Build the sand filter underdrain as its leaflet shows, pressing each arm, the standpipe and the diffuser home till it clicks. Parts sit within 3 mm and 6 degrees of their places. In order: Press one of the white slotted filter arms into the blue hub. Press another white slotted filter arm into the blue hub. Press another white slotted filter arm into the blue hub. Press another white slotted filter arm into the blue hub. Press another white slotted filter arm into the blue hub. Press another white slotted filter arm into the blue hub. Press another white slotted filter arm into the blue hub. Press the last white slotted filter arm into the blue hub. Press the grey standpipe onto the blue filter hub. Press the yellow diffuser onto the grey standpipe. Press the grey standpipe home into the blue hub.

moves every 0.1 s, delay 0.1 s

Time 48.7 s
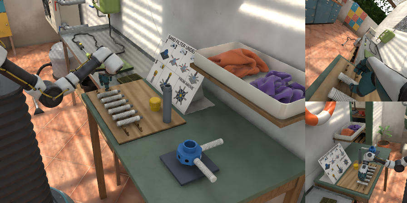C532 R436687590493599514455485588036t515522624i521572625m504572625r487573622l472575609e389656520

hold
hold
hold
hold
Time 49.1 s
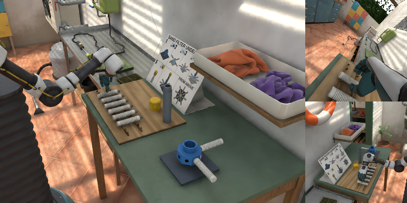C532 R437688590493599513455486588036t515522624i521572625m504572625r487573622l472575609e389656521

R497509502
R496520503
R495523503
R497517503
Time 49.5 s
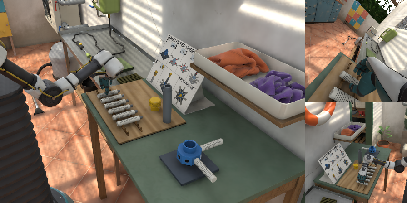C532 R436693591493599512455486588036t515522624i521572625m504572625r487573622l472575609e388656521

R498512502
R499508502
R499503502
hold
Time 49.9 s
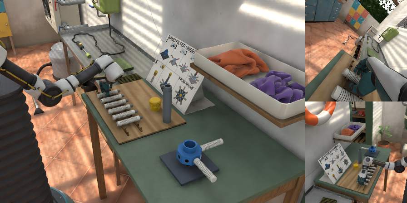C532 R436699592493599513455486588036t515522624i521572625m504572625r487573622l472575609e388656522

hold
Rt500505500i500496500m500495500r500495500l500496500
hold
Ri500496500m500495500r500495500l500495500
Rt500504500i500496500m500495500r500495500l500495500
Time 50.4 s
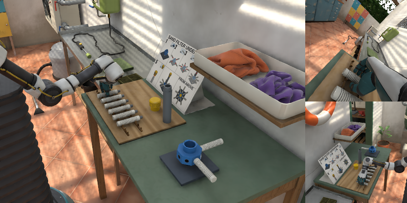C532 R436699592493599513455486588029t515525624i521569625m504568625r487569622l472572609e388656522

Rt500504500i500496500m500495500r500495500l500495500
Rt500504500i500496500m500495500r500495500l501494500
Rt500499500i500496500m500494500r500495500l501494500
Ri500496501m501500500r500499500l500494500
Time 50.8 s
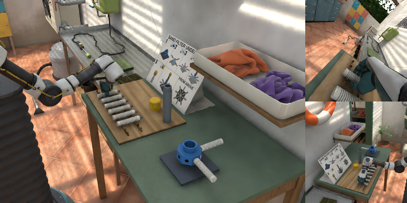C532 R436699592493599513455486588022t515527625i521565625m503564626r487564622l472566609e388656522

R499498500i500496500l500494500
R499495499i500495500l500494500
R499490499t500507499i500497499m500496499r500498499l500497500
R499484499t501516496i500493497m500494498
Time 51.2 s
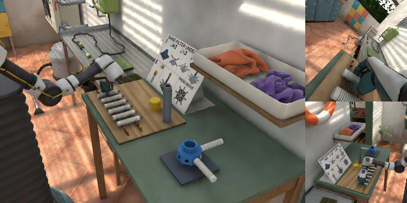C532 R436698592493599513455486588023t515525625i521562626m504563626r487563622l472558610e388656522

R499479500t502524493i500489496m500492498r501497499
R499475501t502525492i500488495m500493497
R498475501i499487495m500492497
R498483500i499486495
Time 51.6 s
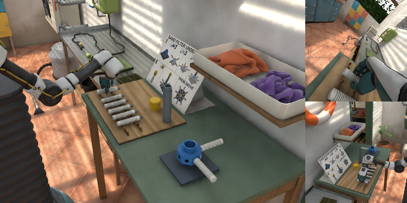C532 R436691592494599513455486588019t515528624i521562626m504562626r488561621l472557610e388656522

hold
R499498500
hold
hold
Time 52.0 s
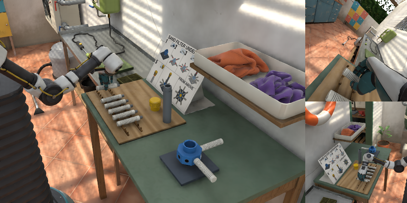C532 R436687592493599513455486588019t515528624i521562625m504562626r488561621l472557610e388655522

R510496487502506500500
R522493472503512500500
R533493457505516501500
R537492452507517502500
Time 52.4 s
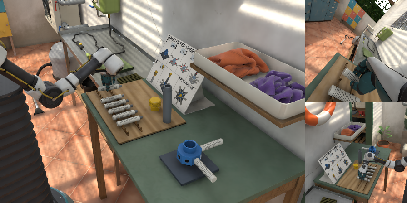C532 R440686587494599515462484591019t515528624i521562625m504562626r488561621l472557610e390657516

R540493450508519502500
R540493451508520501500
R539494452508521501500
R540494451507524500500
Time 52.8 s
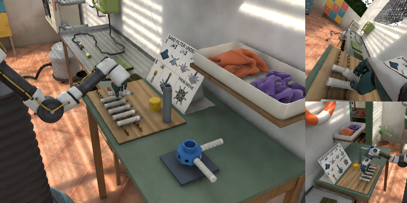C532 R456684568497596526487474596019t515529624i521562625m504562626r488561621l472557610e397658491

R539496451506526500500
R539498452504527499500
R539499453501527499500
R539499454498527500500
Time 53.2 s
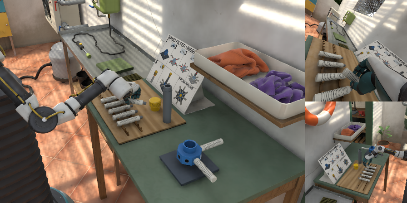C532 R473683548508594533520466592018t515529624i521562625m504562626r488561621l472557610e399653467

R539500455496525500500
R540501455494524501500m501491496
R541502455492523501500
R541503455491522502500
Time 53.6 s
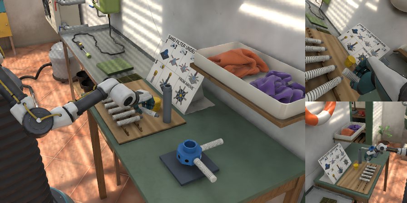C532 R489683529517595525551470581018t515529624i521562625m504562626r488561621l472557610e400648458

R541504455491521502500
R540505455492520503500
R537506459493518503500
R532507465493517502500
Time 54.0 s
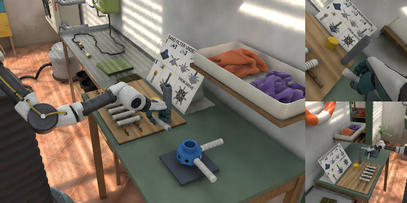C532 R506685509519598509574480565018t516528624i521562625m505562626r488561621l472557610e405645461

R522509476495513501500
R512511485497509501500
R504508493
hold
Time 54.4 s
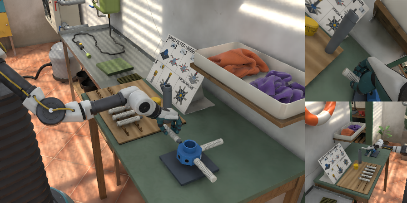C532 R516689498517599500585486551018t516528624i521562625m505562626r488561621l472557610e410643468

hold
hold
hold
hold
hold
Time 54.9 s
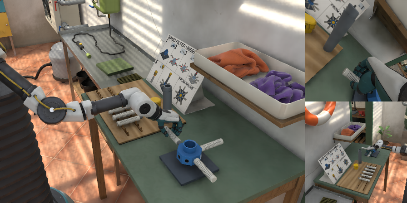C532 R517690497516599499585486550018t516528624i521562625m505562626r488561621l472557610e410643469

R498497500
hold
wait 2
R501498499500501500500
R503499499
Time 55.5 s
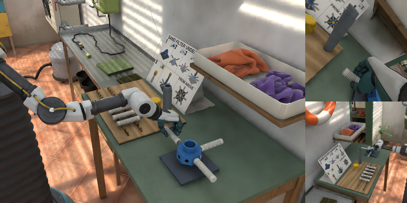C532 R517690497516599499586486550018t516528624i521562625m505562626r488561621l472557610e410643468

R503499499
R501498499
R500498497
R500497497
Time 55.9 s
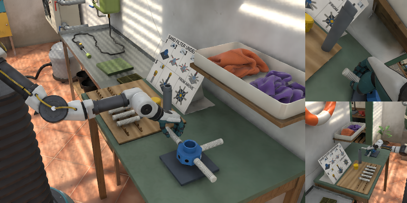C532 R518691496516599499586486549018t516528624i521562625m505562626r488561621l472557610e411643470

R500498497
R500498497
R500498496
R500497497
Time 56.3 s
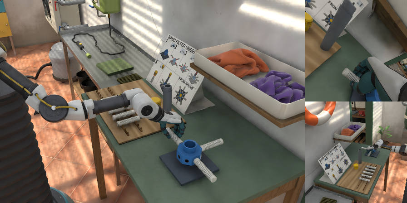C532 R519691495516599499586486549018t516528624i521562625m505562626r488561621l472557610e412642470

hold
R499498500
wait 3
R499497498
R501497495
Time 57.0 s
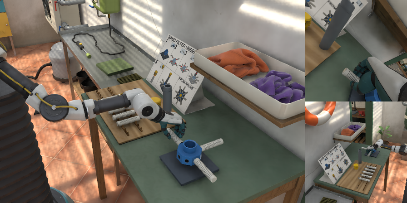C532 R520691494516599499586486549018t516528624i521562625m505561626r488561621l472557610e412642470

R502497494
R501497494
R501497495
R501497495
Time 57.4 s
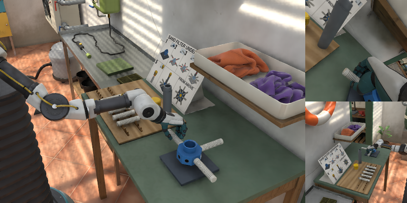C532 R521691492516599499586486549018t516528624i521562625m505561626r488561621l472557610e413640470

R500497495
R499497497
R498497500
R497497502
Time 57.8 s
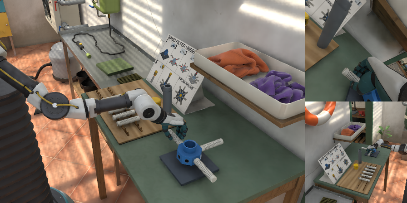C532 R521691492516599500586486549018t517528624i521562625m505561626r488560621l472557610e413640470

R496497502
hold
R497497501t501522493m500490496r499498500
hold
